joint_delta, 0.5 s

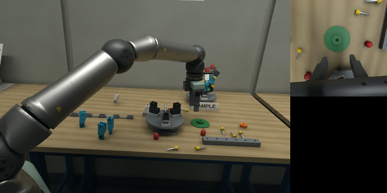R joints -3 56 -10 45 5 75 33, 753 -15 90, 7 -6 -100, -58 -81 0, 49. Torso joints 461. Base. Camera 19 -498 465, 63 68 -37, 74 -67 3

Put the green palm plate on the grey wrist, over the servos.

R508583479408505496584500
